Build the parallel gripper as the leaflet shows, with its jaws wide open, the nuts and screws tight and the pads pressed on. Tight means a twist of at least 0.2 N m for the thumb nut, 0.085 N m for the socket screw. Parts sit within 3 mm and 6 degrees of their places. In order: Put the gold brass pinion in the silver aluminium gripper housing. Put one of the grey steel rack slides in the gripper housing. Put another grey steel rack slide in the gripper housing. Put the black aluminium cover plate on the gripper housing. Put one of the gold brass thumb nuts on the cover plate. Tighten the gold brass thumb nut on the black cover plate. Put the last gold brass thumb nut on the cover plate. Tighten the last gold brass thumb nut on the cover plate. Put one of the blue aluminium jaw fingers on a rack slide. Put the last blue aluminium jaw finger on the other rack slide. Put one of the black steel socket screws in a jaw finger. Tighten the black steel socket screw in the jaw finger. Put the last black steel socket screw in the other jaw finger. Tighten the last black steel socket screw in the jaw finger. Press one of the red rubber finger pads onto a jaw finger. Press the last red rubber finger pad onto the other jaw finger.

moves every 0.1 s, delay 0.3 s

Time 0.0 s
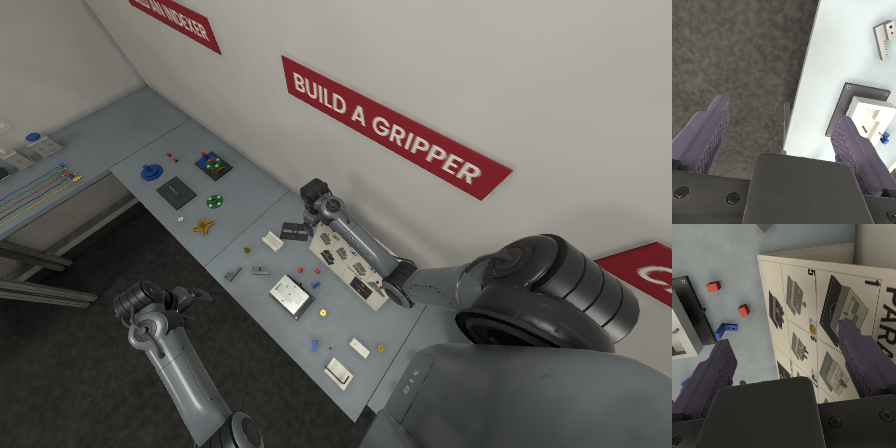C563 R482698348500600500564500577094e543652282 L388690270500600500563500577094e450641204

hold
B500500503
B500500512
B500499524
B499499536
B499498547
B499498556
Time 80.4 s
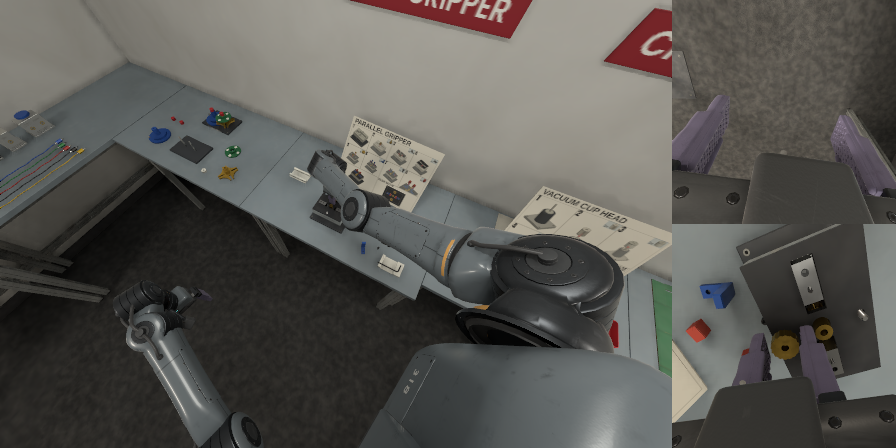C563 R498714385500600500450500413029e517622315 L389691267500600500563500578094e451643201

R500500500500443500500
R500500500500443500500
R500500500500443500500
R500501500499444500500
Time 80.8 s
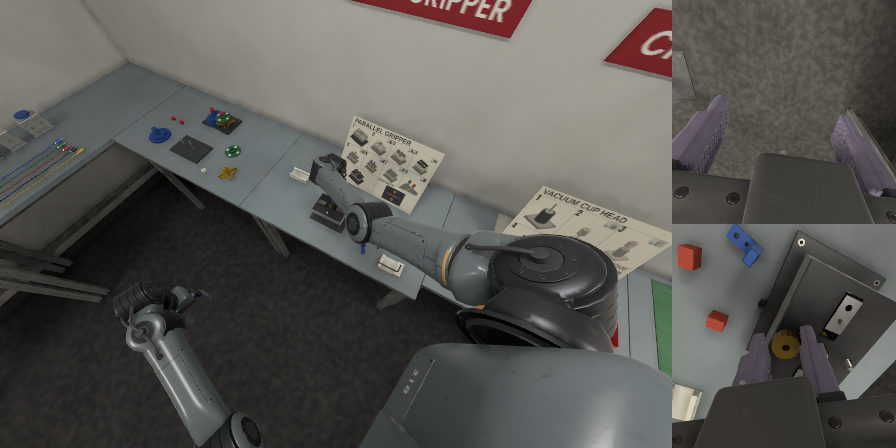C563 R498714385500600500533500406029e521629311 L389691267500600500563500578094e451643201

R501501500499443500500
R501500501500443501500
R500500500500444501500
R500500500500444500500
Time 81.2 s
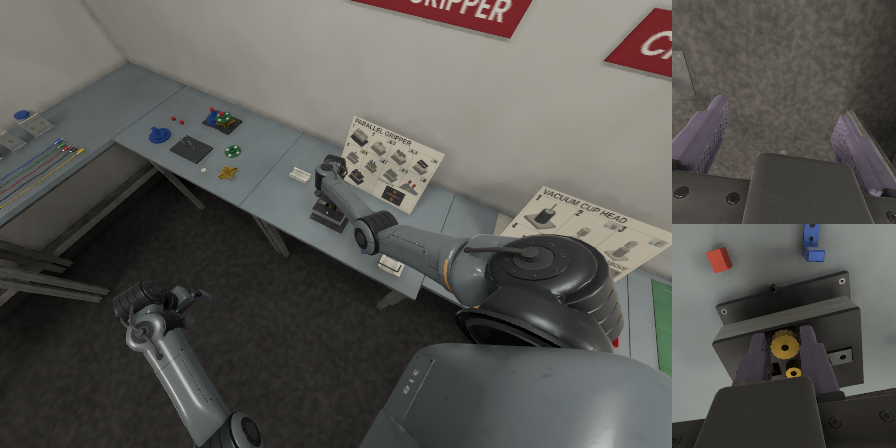C563 R498714385501600500594499465029e528636307 L389691267500600500563500578094e451643201

R500500500500444500500
R500500500500444501500
R500500500500443501500
R500500501500443500500
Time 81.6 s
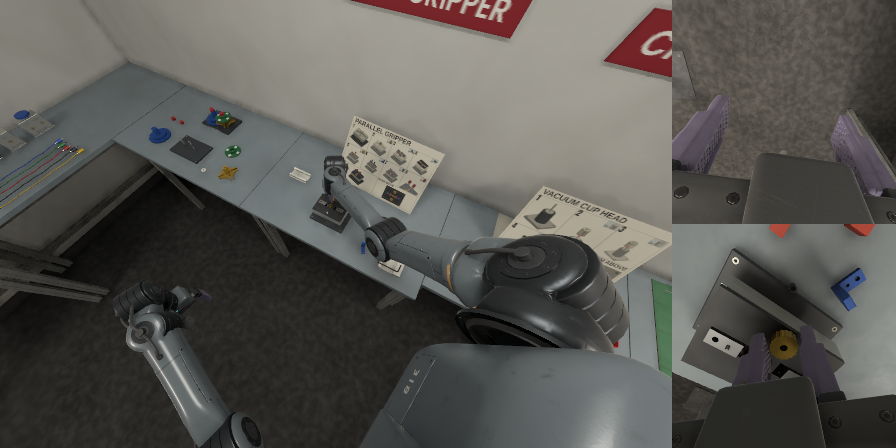C563 R498714385501600500587499549029e535640306 L389691267500600500563500578094e451643201

R500500500500444500500
R500500500499444500500
R500500500499444500500
R499499501500443501500
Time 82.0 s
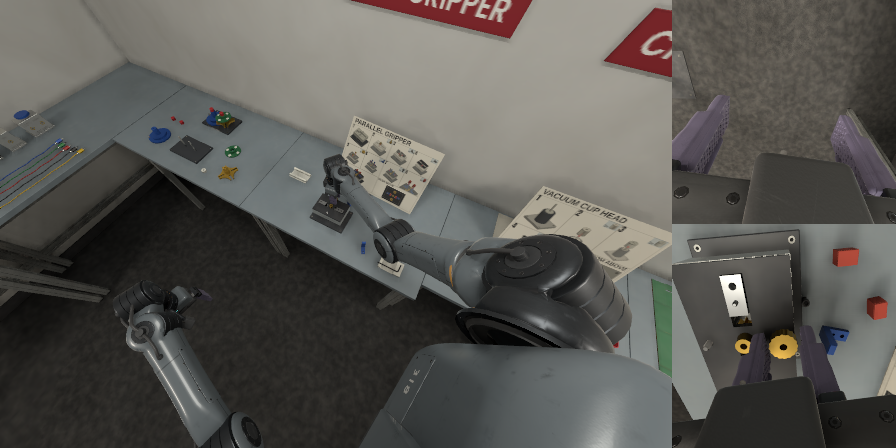C563 R498714385501600500508500600029e540641307 L389691267500600500563500578094e451643201

R500500500500443501500
R500500500500444500500
R500500500499444500500
R500500500499445500500e503488515
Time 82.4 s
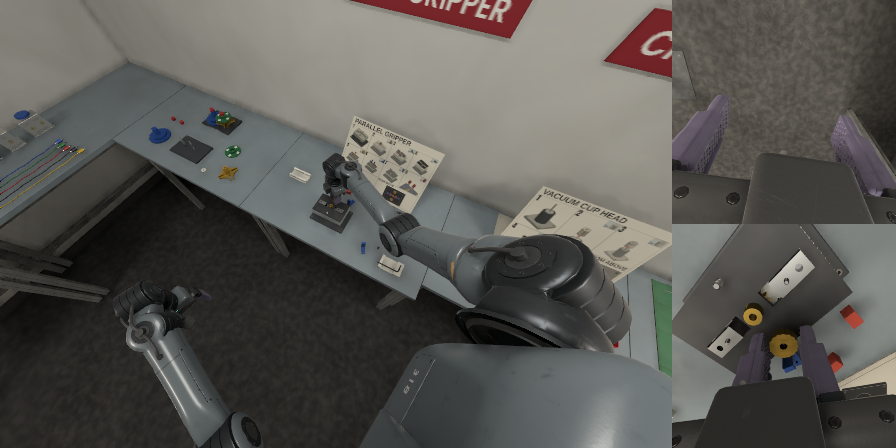C563 R498714385500600501428500570029e543639312 L389691267500600500563500578094e451643201

R500500500499453500500
R499500498500464500500
R500500499500481501500
R500500500499494501500
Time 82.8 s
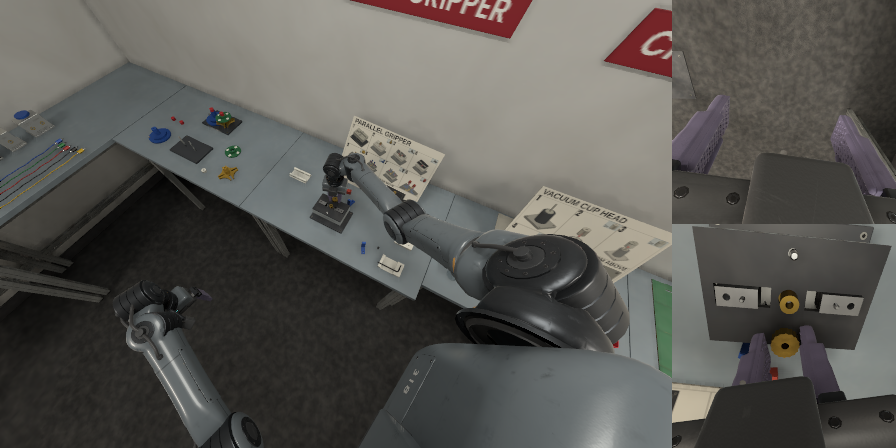C563 R498714385501600500400501496029e545634318 L389691267500600500563500578094e451643201

R500500500
hold
R500500500500500500471
hold
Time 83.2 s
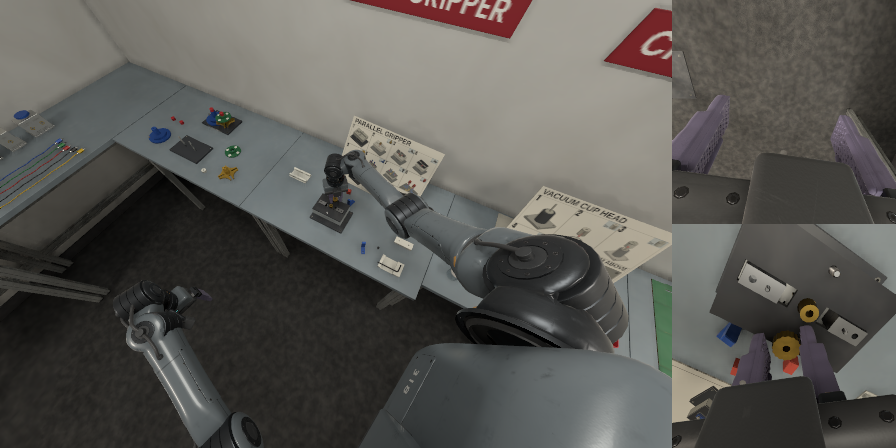C563 R498714385500600500402500478029e545632320 L389691267500600500563500578094e451643201

hold
hold
hold
hold
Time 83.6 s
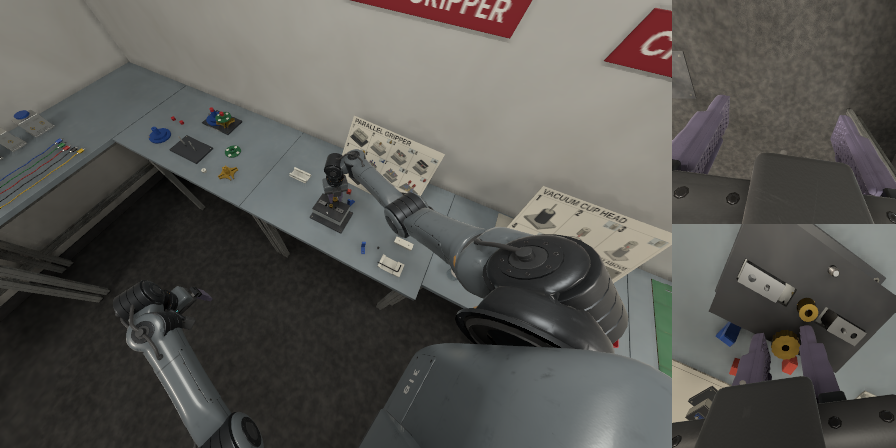C563 R498714385500600500402500478029e545632320 L389691267500600500563500578094e451643201

R501500500500503500500
R500500500500515500500
R500500500500529499500
R500500500500543500500
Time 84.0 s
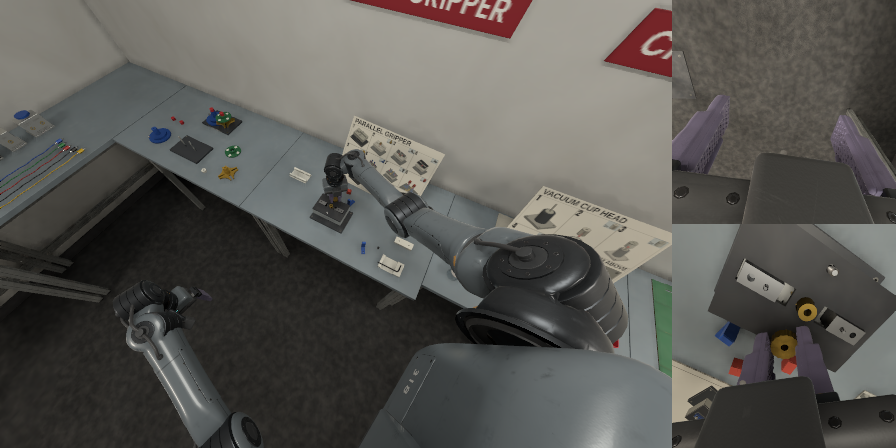C563 R498714385500600500402500480023e545632320 L389691267500600500563500578094e451643201

R500500500501553500500
R500500500500556500500
R500500500500557500500e493512482
R500500500500557500500
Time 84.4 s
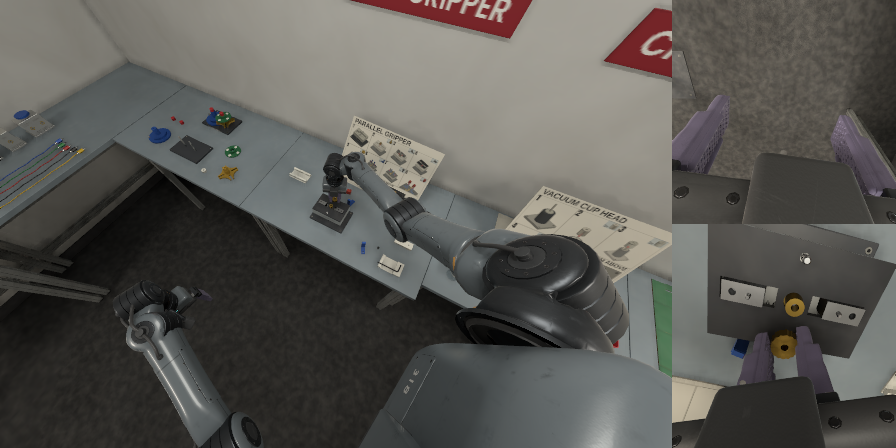C563 R498714385500600500405500530023e544637315 L389691267500600500563500578094e451643201

R500500500500557500500
R500500500500557501500
R500500500500557501500
R500500500500557500500
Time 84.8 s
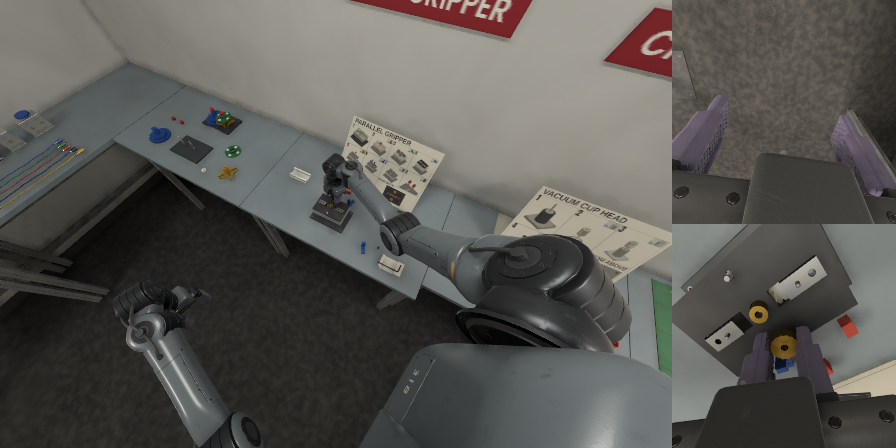C563 R498714385500600500461500592023e541641308 L389691267500600500563500578094e451643201

R500500500500557500500
R500500500500557500500
R500500500500557500500
R500500500500557500500
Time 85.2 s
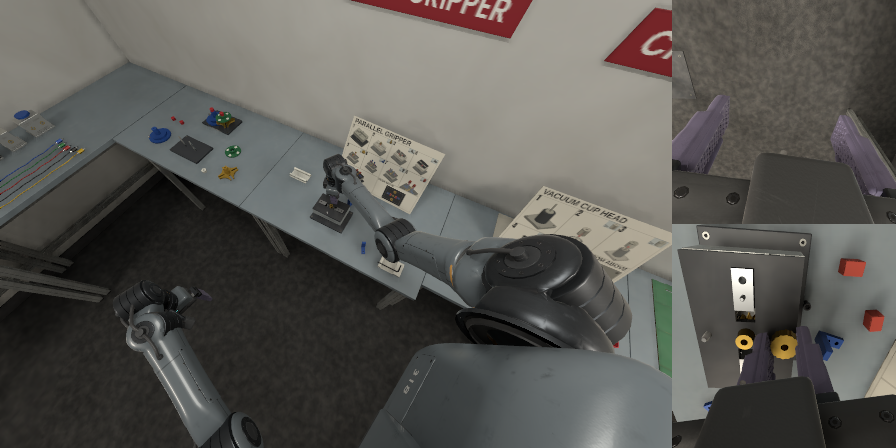C563 R498714385500600500546500589023e538641306 L389691267500600500563500578094e451643201

R500500500500557500500
R500500500500557501500
R500500500501556500500e480486505
R500500500500556500500
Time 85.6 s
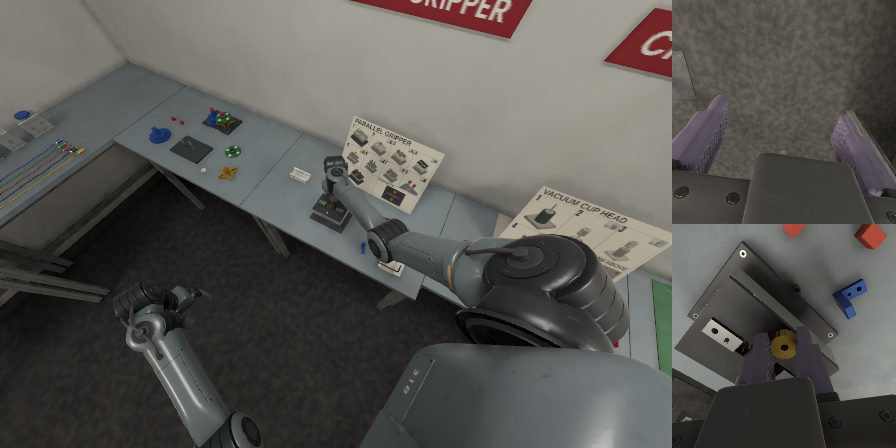C563 R498714385500600500599500511023e532639306 L389691267500600500563500578094e451643201

R500500500500557501500
R500500500500557500500
R500500500500557500500
R500500500500557500500
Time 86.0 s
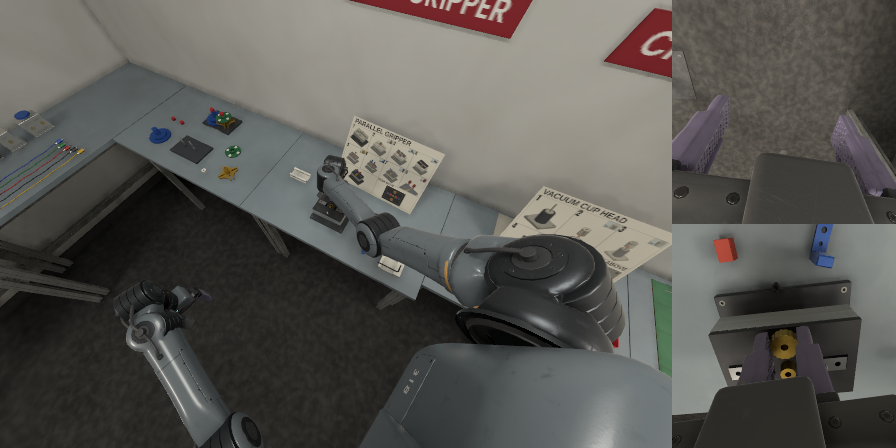C563 R498714385500600500580500439023e524632309 L389692267500600500563500578094e451643201

R500500500500557500500
R500500500501556500500
R500500500500555500500
R500500500500547500500
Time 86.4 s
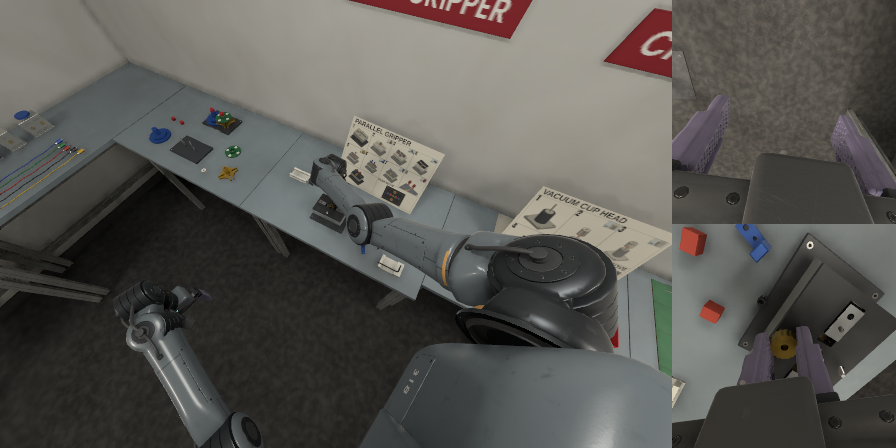C563 R498715385500600500504500400023e518625313 L389692267500600500563500578094e451643201

R500500500500536500510
R500500500500520500506
hold
R500500500500501500500
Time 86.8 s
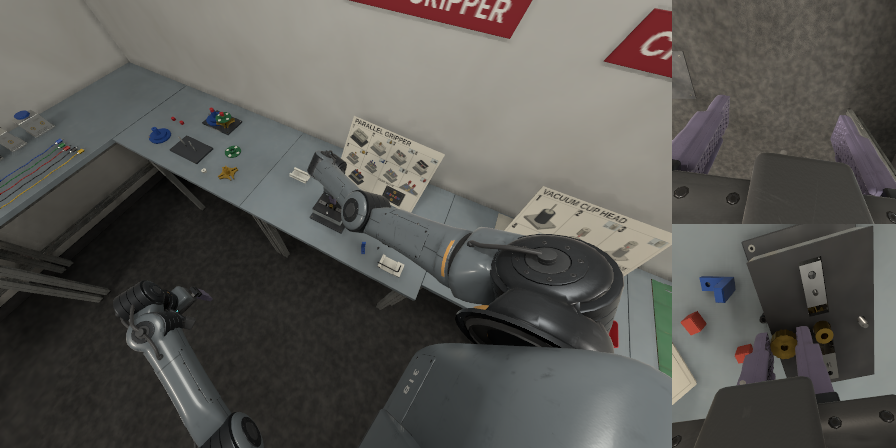C563 R498715385500600500430500429023e517620316 L389692267500600500563500578094e451643201

hold
hold
R500500501500497500500
R500500501500485500500
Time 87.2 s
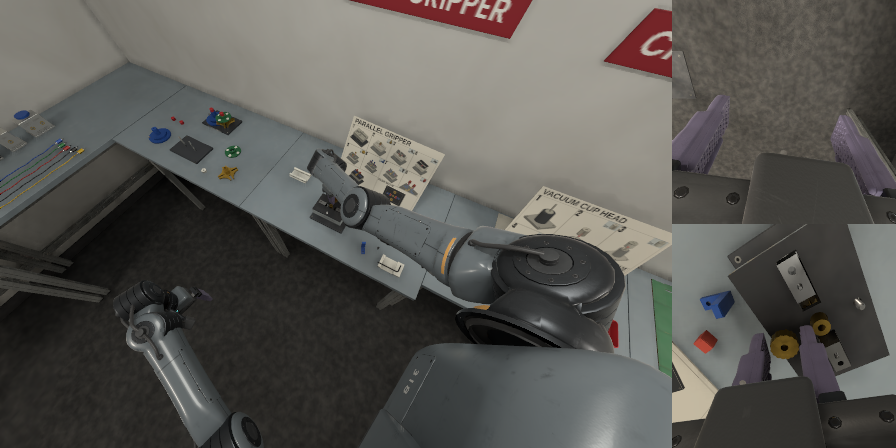C563 R498715385500600500426500433029e517620316 L389692267500600500563500578094e451643201

R500500501500471500500
R500500500500457500500e503513491
R500500500500448500500
R500501499500444500500
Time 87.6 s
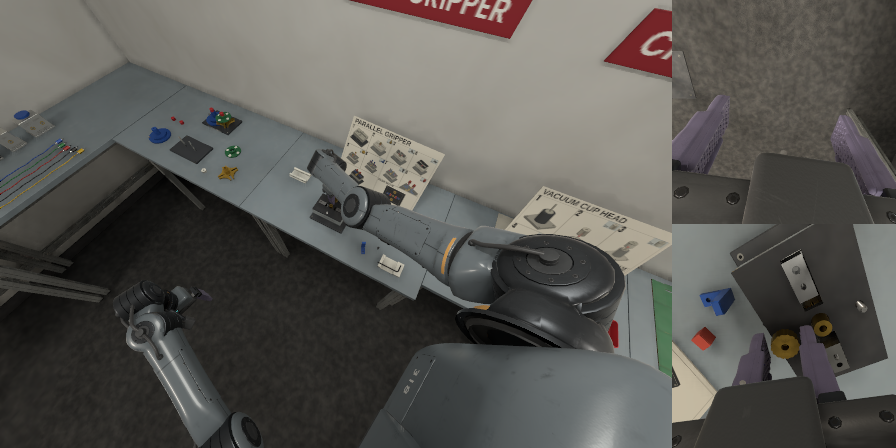C563 R498715385500600500437500422029e517620316 L389692267500600500563500578094e451643201

R500500500500443501500
R500500500500443500500
R501501500500443500500
R500501500499443500500
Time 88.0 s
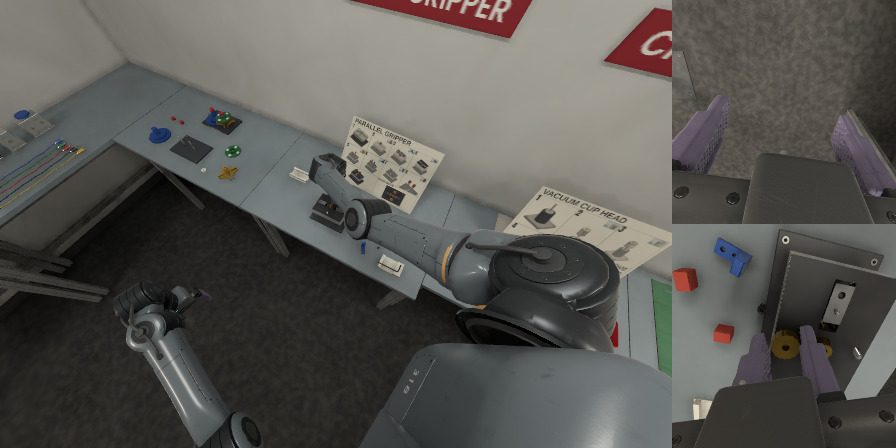C563 R498714385500600500522500402029e520627312 L389691267500600500563500578094e451643201

R500500500500443500500
R500500501500444500500
R501500500500444500500
R500500500500443500500
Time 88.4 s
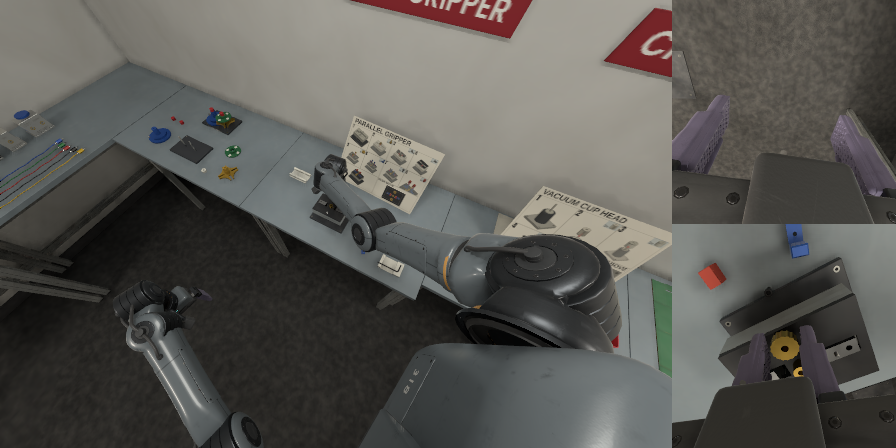C563 R498714385500600500589500455029e525634308 L389691267500600500563500578094e451643201

R500500500500443500500
R500500501499444501500
R500500501499444501500
R500500500500444500500
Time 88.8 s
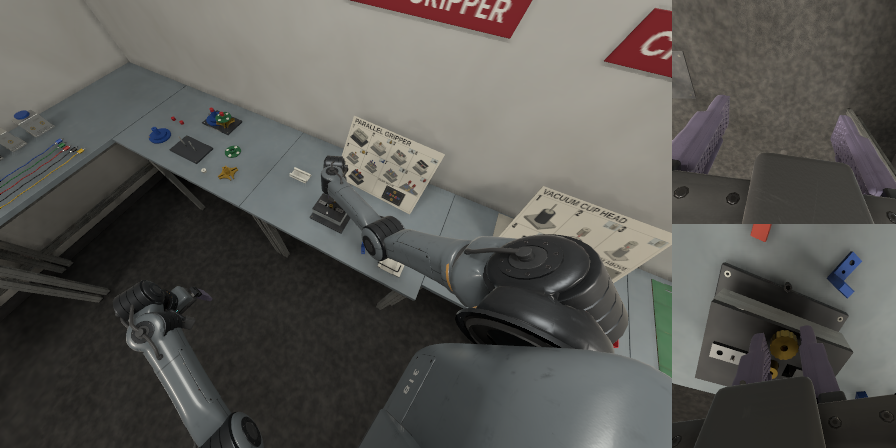C563 R498715385501600500596499529029e533640306 L389691267500600500563500578094e451643201

R500500499500443500500
R500500500500443501500
R500500501500444501500
R500500500500444500500
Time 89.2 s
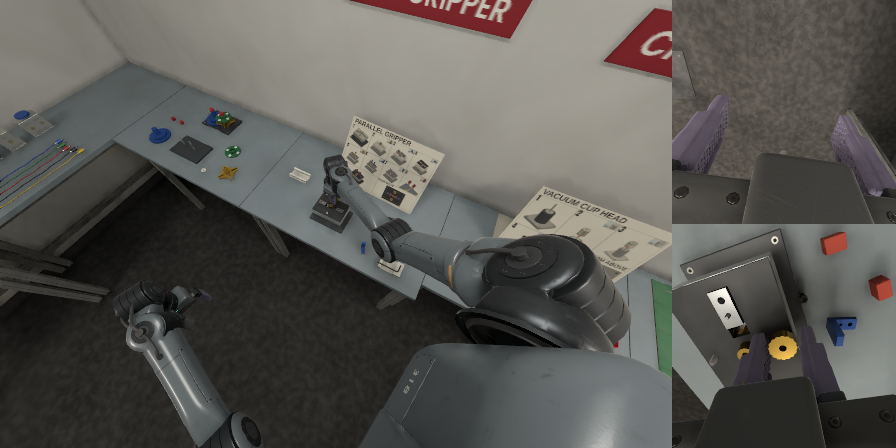C563 R498715385501600500539500592029e538641306 L389691267500600500563500578094e451643201

R500500500500443500500
R500500500499443500500
R500500500499444500500
R500500500499444500500
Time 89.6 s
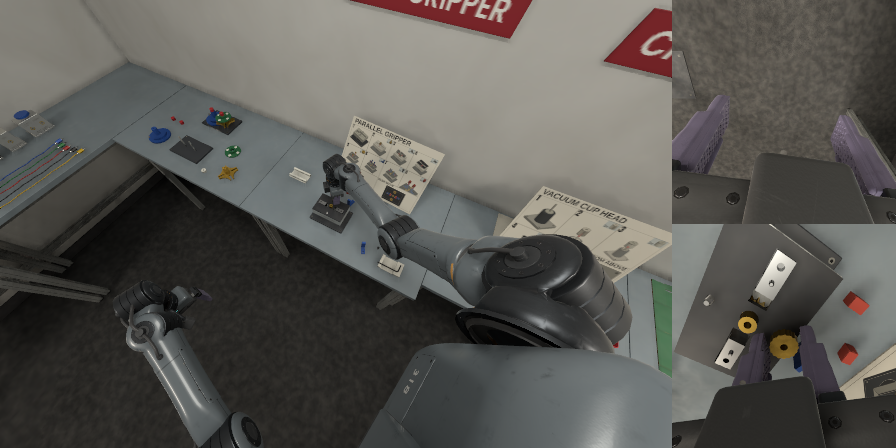C563 R498715385501600501455500589029e543640310 L389691267500600500563500578094e451643201

R500500500499445501500e504489515
R500499500500453501500
R499499499500464500500
R500500499499481500500
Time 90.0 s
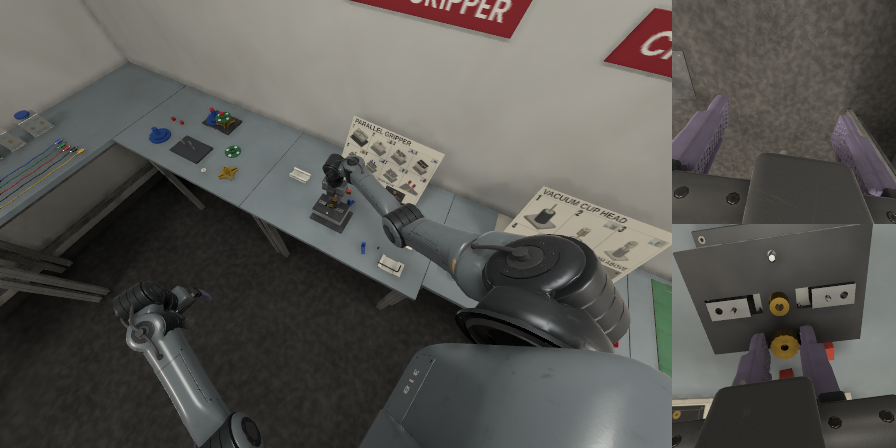C563 R498715385500600500401500513029e545635317 L389691267500600500563500578094e451643201

R500500500499494500500
hold
hold
R499500500500501500471
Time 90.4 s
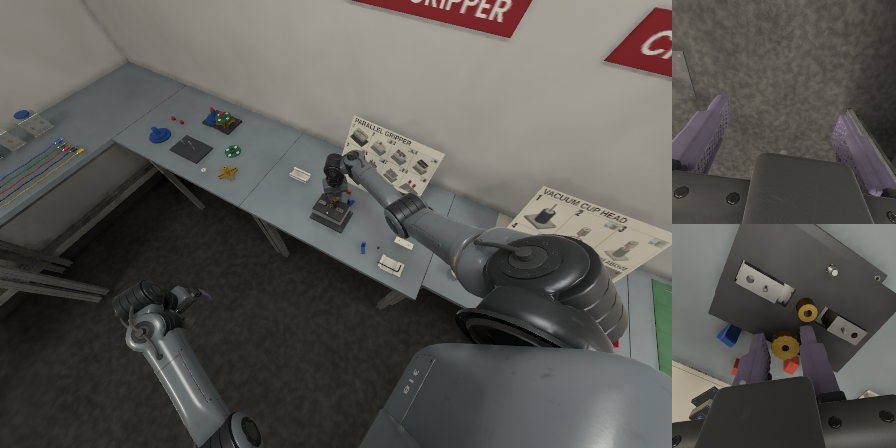C563 R498714385500600500402500479029e545632320 L389691267500600500563500578094e451643201

hold
R500500500
hold
hold
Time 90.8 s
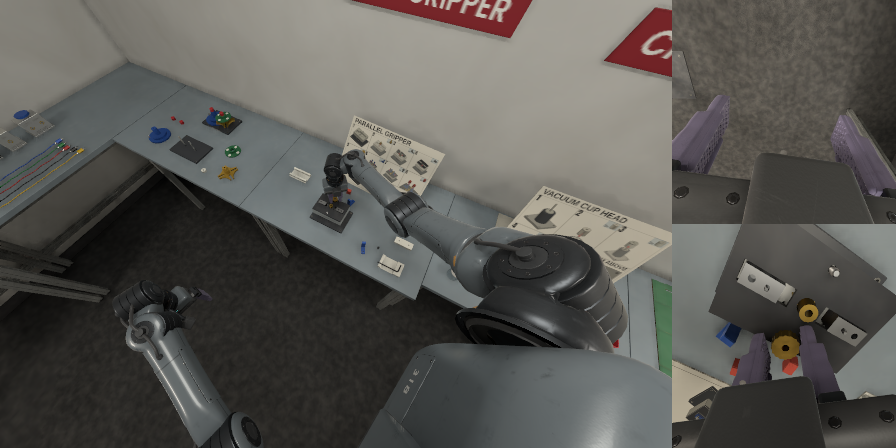C563 R498714385500600500402500479029e545632320 L389691267500600500563500578094e451643201

hold
R500500500500502500500
R500500500501514500500
R500500500501529500500
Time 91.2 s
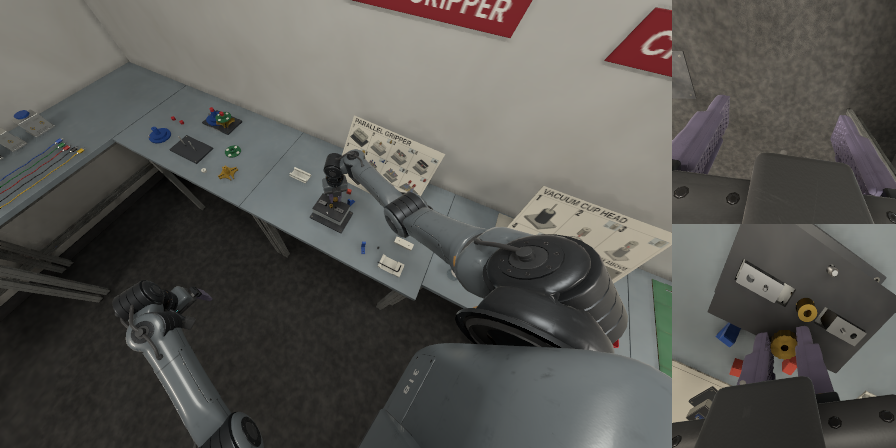C563 R498714385500600500402500479023e545632320 L389691267500600500563500578094e451643201

R500500500500543501500
R500500500500553501500
R500500500500557500500
R500500500500557500500
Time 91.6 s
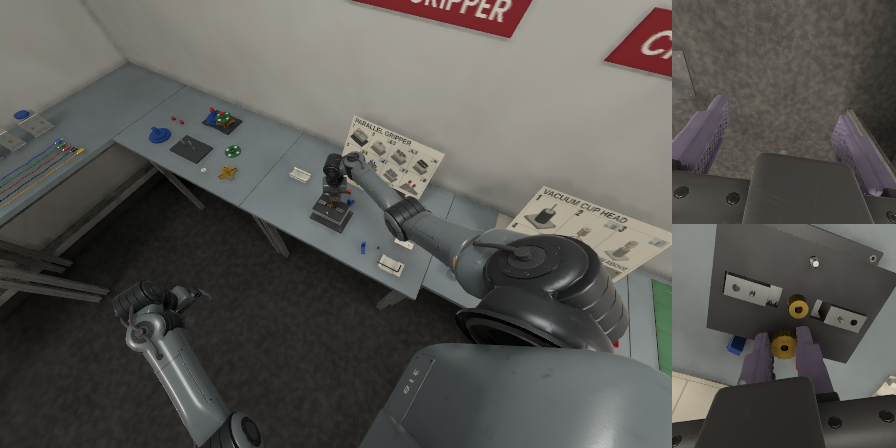C563 R498714385500600500402500519023e545635317 L389691267500600500563500578094e451643201

R500500500500557500500
R500500500500557501500
R500500500500557501500
R500500500500557500500
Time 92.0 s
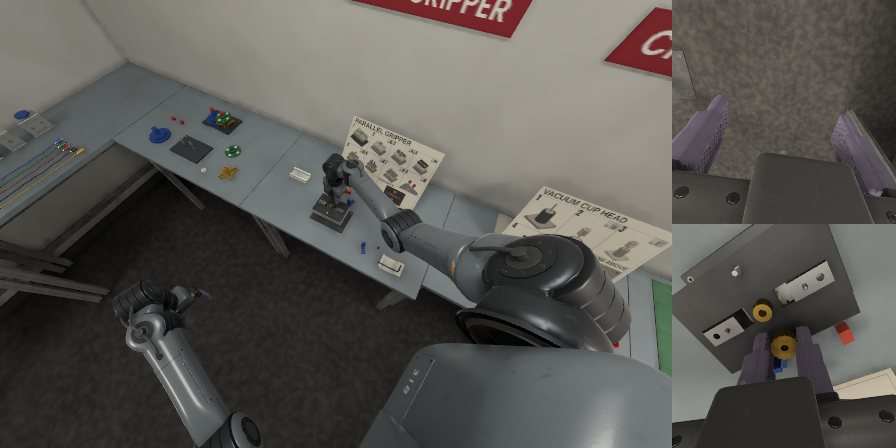C563 R498714385501600500452500588023e542640310 L389691267500600500563500578094e451643201

R500500500500557500500e488501492
R500500500500557500500
R500500500500557500500
R500500500500557500500
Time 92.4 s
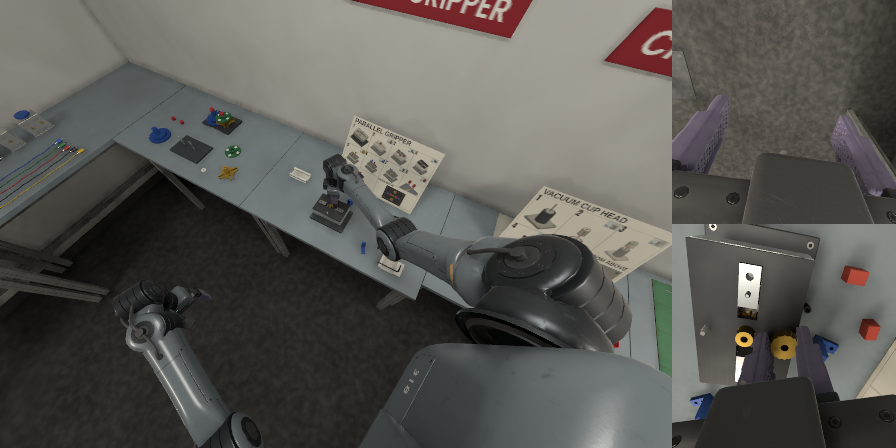C563 R498714385500600500546500589023e539641306 L389691267500600500563500578094e451643201

R500500500500557500500
R500500500500557500500
R500500500500557500500
R500500500501557500500
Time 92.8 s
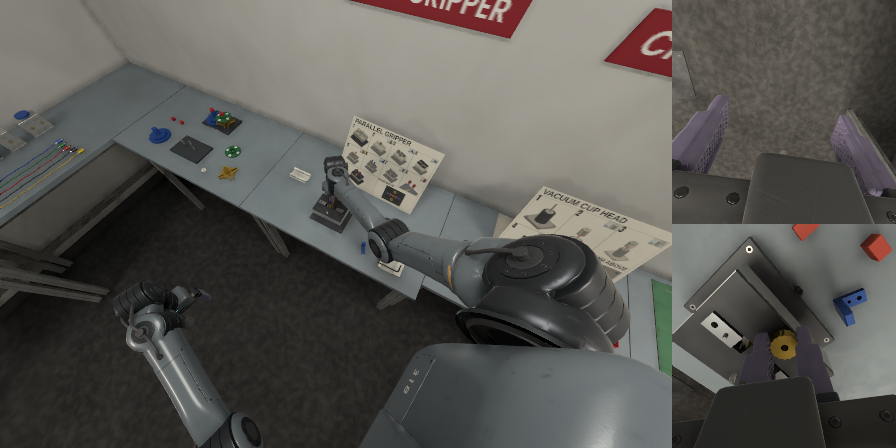C563 R498715385500600500594500533023e533640306 L389691267500600500563500578094e451643201

R500500500501558500500
R500500500500558501500
R500500500500557501500
R500500500500556500500
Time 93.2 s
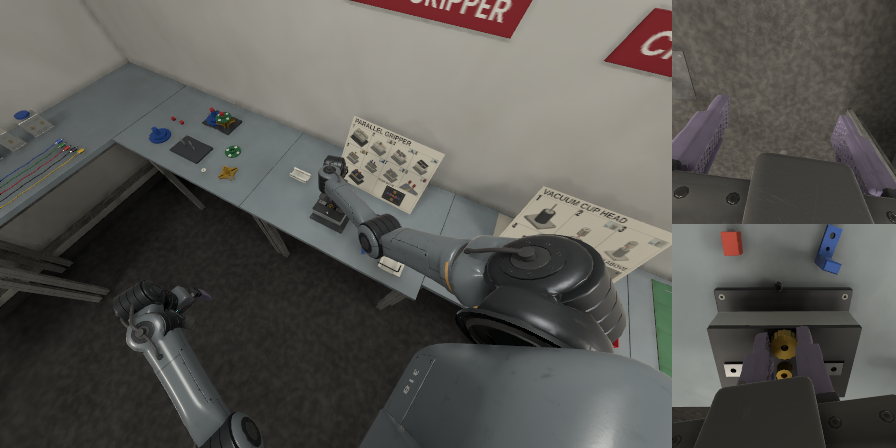C563 R498715385501600500586500448023e526634308 L389691267500600500563500578094e451643201

R500500500500556500500
R500500500500557500500
R500500500500557500500
R500500500500555500500
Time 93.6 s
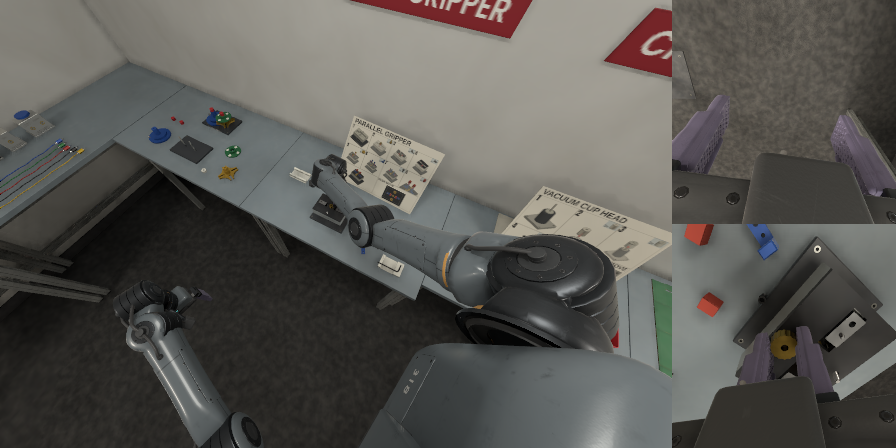C563 R498715385500600500505500400023e519627312 L389691267500600500563500578094e451643201

R500500500500547500500
R500500500500536500510
R500500500500520500506
hold
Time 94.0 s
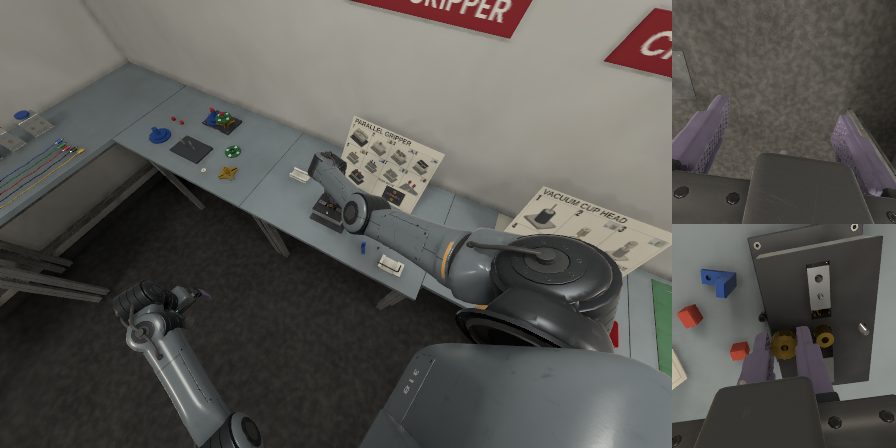C563 R498715385500600500434500425023e517621315 L389691267500600500563500578094e451643201

R500500501500501500500
hold
R499500500
R499500500500497500500
